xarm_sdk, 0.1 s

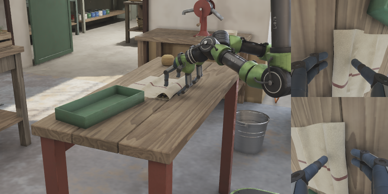R 462 -71 37, 39 0 -92, -92 0 -39, 51, tips 0 -35 145, 12 33 146, -12 33 146. L 459 79 37, 39 0 -92, 92 0 39, 51, tips 0 35 146, 12 -34 147, -12 -33 147. Base. Camera -87 1468 511, 41 -85 -33, -90 -44 -1
right.set_servo_cartesian([462.3, -71.0, 36.6, -157.2, -0.2, -89.8])
right.set_gripper_position(344)
right.move_thumb(0.0, -34.9, 145.5)
right.move_index(11.5, 33.3, 146.3)
right.move_middle(-11.5, 33.4, 146.3)
left.set_servo_cartesian([459.2, 79.0, 36.7, 157.2, -0.3, 90.1])
left.set_gripper_position(347)
left.move_thumb(0.0, 35.0, 145.5)
left.move_index(11.5, -33.6, 146.8)
left.move_middle(-11.5, -33.4, 146.8)
base.move(0.0, 0.0, 0.0)

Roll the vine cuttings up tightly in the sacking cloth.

right.set_servo_cartesian([456.2, -71.5, 37.1, -155.8, -0.1, -89.8])
right.set_gripper_position(339)
right.move_thumb(0.0, -33.0, 145.0)
right.move_index(11.5, 32.4, 146.3)
right.move_middle(-11.5, 32.5, 146.3)
left.set_servo_cartesian([453.1, 78.4, 36.2, 155.7, -0.2, 90.1])
left.set_gripper_position(334)
left.move_thumb(0.0, 33.2, 145.0)
left.move_index(11.5, -31.6, 146.3)
left.move_middle(-11.5, -31.4, 146.3)
base.move(0.0, 0.1, 0.0)
